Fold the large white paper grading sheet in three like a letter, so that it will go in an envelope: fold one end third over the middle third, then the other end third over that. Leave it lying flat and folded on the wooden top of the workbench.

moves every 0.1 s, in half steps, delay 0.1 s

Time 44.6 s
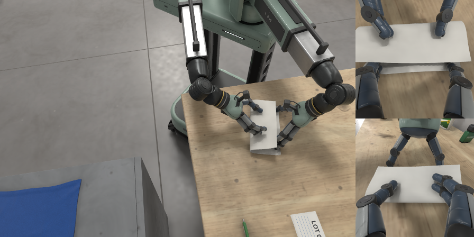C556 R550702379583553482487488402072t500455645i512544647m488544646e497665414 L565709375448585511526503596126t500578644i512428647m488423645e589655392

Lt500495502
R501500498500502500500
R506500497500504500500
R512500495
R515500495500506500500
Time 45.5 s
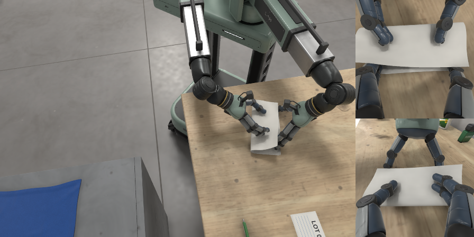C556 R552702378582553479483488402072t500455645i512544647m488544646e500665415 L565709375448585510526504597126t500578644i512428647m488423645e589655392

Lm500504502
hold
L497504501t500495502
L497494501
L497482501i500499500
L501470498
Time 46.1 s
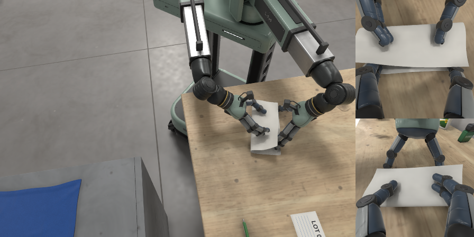C556 R553702378582553479483488402072t500455645i512544647m488544646e500665415 L565709375448585511526504596126t500577644i512428647m488424646e589654392

L507464500
L521464496
L531466495m500501500
L536470493
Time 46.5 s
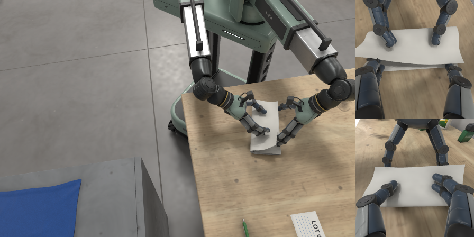C556 R553702378582553479483488402072t500455645i512544647m488544646e500665415 L567704375448585510526504596126t500574645i512427647m488427647e590651392

L536474493
L524482495t500507497i500494497m500493497
hold
L503494499
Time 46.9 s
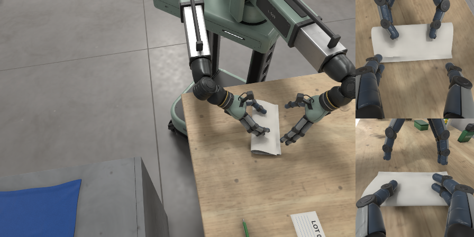C556 R553702378582553479483488402072t500455645i512544647m488544646e500665415 L572700373448585510526504596126t500576644i512424646m488425646e595647391

hold
hold
L499498502
hold
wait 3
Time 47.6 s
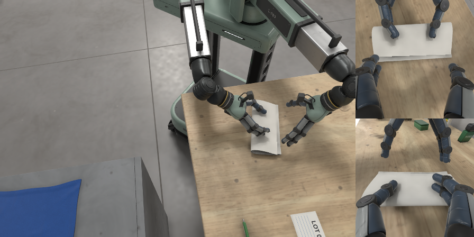C556 R553702378582553479483488402072t500455645i512544647m488544646e500665415 L573700373448585510526504596126t500580643i512421644m488421644e595647391

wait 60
R502502501498498499500 L485500503499498495500
R504506500498494499500 L471504506499498490500
R506510501 L460506509498496487500
R506512501 L457506510496496486500
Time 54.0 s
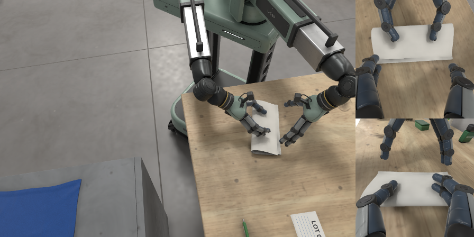C556 R553703377582553480485487402072t500455645i512544647m488544646e500666414 L570700374451586509525504597126t500580643i512421644m488421644e593647391

L457506510496496486500
R502504501 L458504508496496486500
L471502506
L482500503499498495500
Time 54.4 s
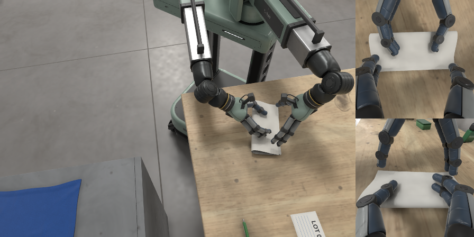C556 R554705378583553481486487402072t500455645i512544647m488544646e501667414 L564702375457590507523504597126t500580643i512421644m488421644e584646395

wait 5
R499496502
hold
hold
hold
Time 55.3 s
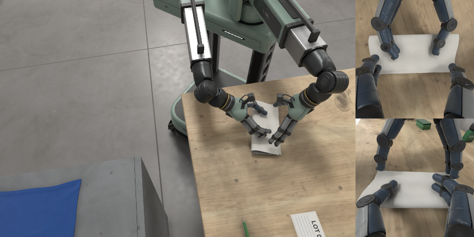C556 R554704378583553481486487402072t500455645i512544647m488544646e501667414 L563702375458591506523504597126t500580643i512421644m488421644e581646396

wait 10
L495520501
L489538503500498500500
L489546503
L492538502
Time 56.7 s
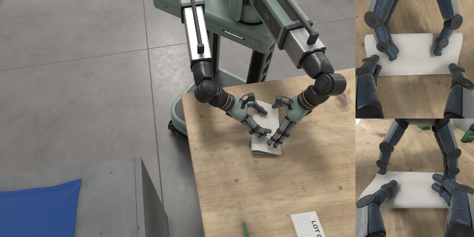C556 R554704378583553481486487402072t500455645i512544647m488544646e501667414 L562706375458591506523504597126t500580643i512421644m488421644e581648396

L497522501
hold
hold
L499502502500500500500
Lm500499499
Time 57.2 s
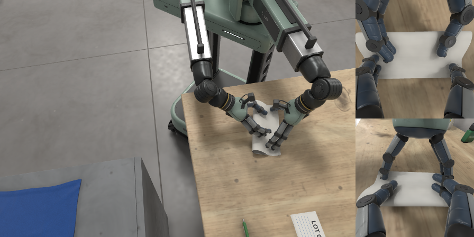C556 R554704378583553481486487402072t500455645i512544647m488544646e501667414 L561709375458591507522503597126t500580643i512421644m488421644e581652396

hold
Lt500500499
hold
R488494500503496499500
R469488501503492499500
R453490501503490499500
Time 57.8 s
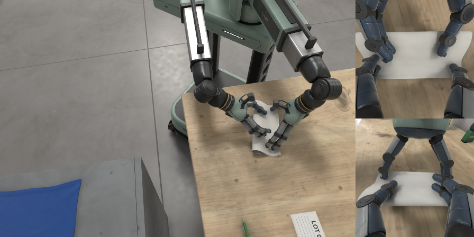C556 R553704378583553482487488402072t500455645i512544647m488544646e501667414 L561710376458591507522503597126t500580641i512421644m488420643e581652396

R445500503 Lt500500501
R449514505
R459522506
R471524506
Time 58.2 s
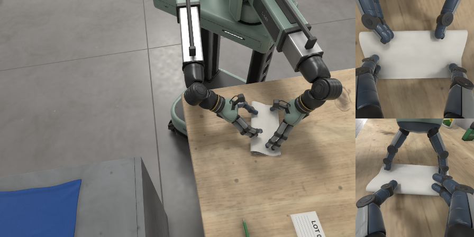C556 R545705378584553486490489401072t500455645i512544647m488544646e494667411 L561709375458591507522503597126t500580642i512421644m488420643e581652396

R479522504 Lm500500501
R486516504
R490510501
hold
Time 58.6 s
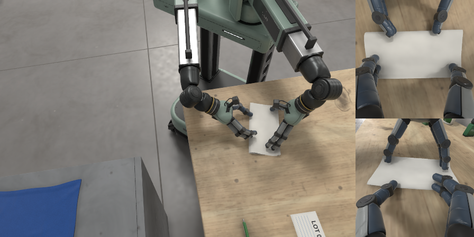C556 R542708379584553486490489401072t500455645i512544647m488544646e491670412 L561709376458591507522503597126t500580642i512421644m488420644e581652395

hold
hold
R500482504
R502468513 Lt500501500
R506466541 Lm500501499
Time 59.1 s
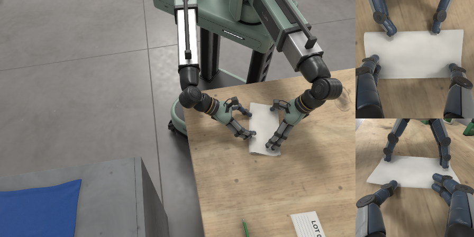C556 R542708379584553486490489401072t500455645i512544647m488544646e490671412 L561709376458591507522503597126t500580642i512421644m488420644e581652396

R509478563499498502500
R508500565 Lm500500499
R504516549
R498524527
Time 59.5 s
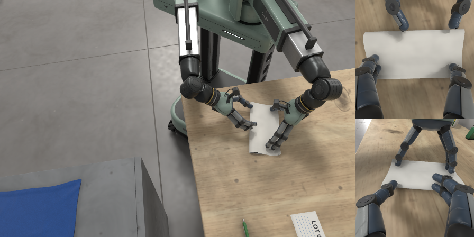C556 R543704387583553486491488401072t500455645i512544647m488544646e491667420 L561709375458591507522503597126t500581642i512421644m488421643e581652395

R497524512
R497516505
Lm500499500
R497502501
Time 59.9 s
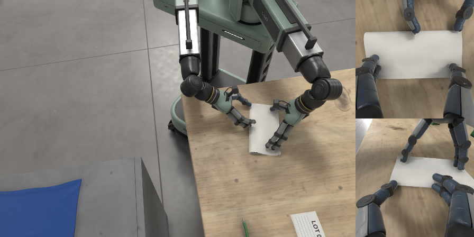C556 R543708390583553486491488401072t500455645i512544647m488544646e491670423 L561709375458591507522503597126t500581643i512421644m488421643e581652395

R498498499 Lt500499499
R497484494
R497470482498500499500
R492468454
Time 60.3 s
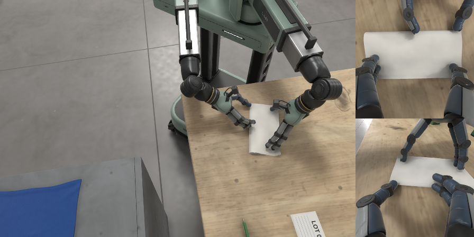C556 R543708390583553486491488401072t500455645i512544647m488544646e491670423 L561710376458591507522503597126t500581642i512421644m488420643e581652396

R489478424
R486488401 Lt500499501m500500501
R484494396 Lt500498502
R486504413
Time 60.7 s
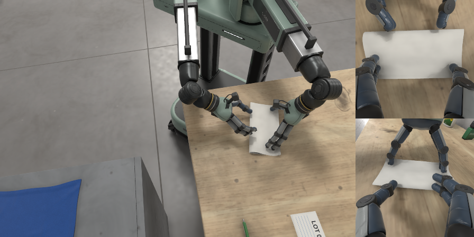C556 R541704378584553486491488401072t500455645i512544647m488544646e490667413 L561709376458591506522503597126t500581641i512421644m488420643e581652396

R488516437 Lt500497502
R490524466
R493526484
R495518497
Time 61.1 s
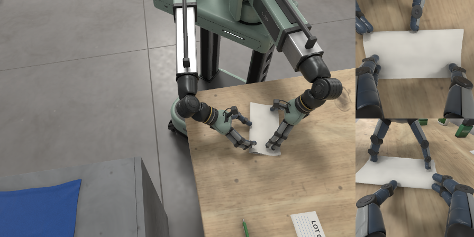C556 R540707368584553486491488401072t500455645i512544647m488544646e489669401 L562709376458591507522503597126t500580643i512421644m488420644e581652396

Lm500501500
hold
Lt500497502
Lm500501500
hold
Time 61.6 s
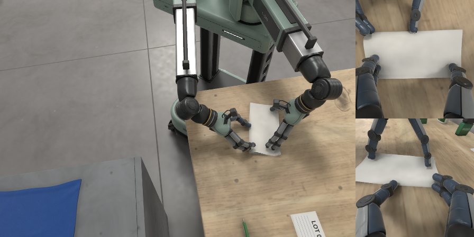C556 R539709368584553486491488401072t500455645i512544647m488544646e488671401 L562709376458591507522503597126t500580643i512421644m488420644e581652396

Lm500501500
Lt500497501
R496486500t500487500i500511500m500512500
R490462501t500477499i500517500m500517500
R466442506t500480499i500515500 L500488500
R431436511t500492500 L503466499
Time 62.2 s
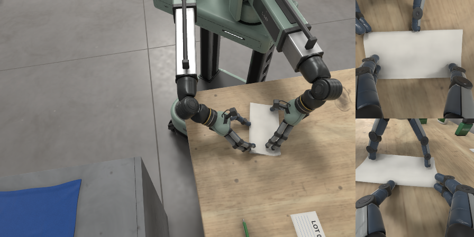C556 R539707368584553486491488401091t500444646i512553647m488553647e488670401 L562709376458591507522503597126t500580643i512421644m488420643e581652395

R398440517t500501500 L520442498t500498501
R380444520 L548428493t500502499
R396454520t500502500 L576426489m500499500
R432472514 L594430485t500503499
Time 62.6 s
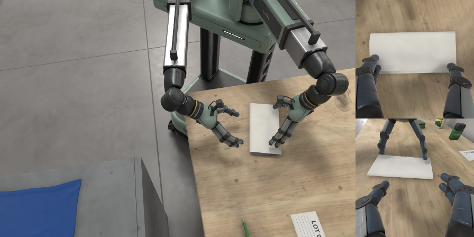C556 R525697369584553486491488401106t500437645i512561647m488560646e477661403 L564702375458591506522503597126t500578644i512421644m488421643e583646395

L584442486
L553462492
R497498501 Lm500501500
hold
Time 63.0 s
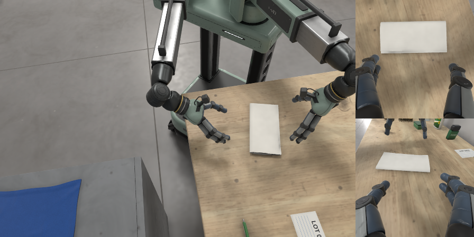C556 R517694371584553486491488401106t500438645i512561647m488561646e469659404 L578693373458590506522503597126t500581643i512421644m488420643e594639392

hold
hold
hold
hold
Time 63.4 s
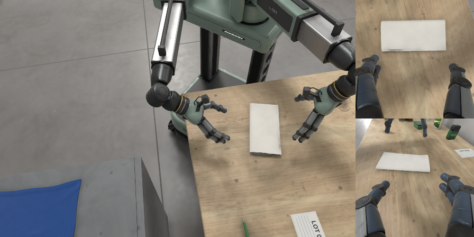C556 R517694371584553486491488401106t500438645i512561647m488561646e469658404 L579692373458591506522503597126t500581643i512421644m488421643e595638392

hold
hold
hold
hold
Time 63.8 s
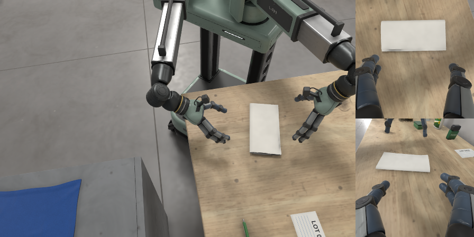C556 R517694371584553486491488401106t500438645i512561647m488561646e469658404 L579692373458591507522503597126t500581643i512421644m488421643e595638392

done
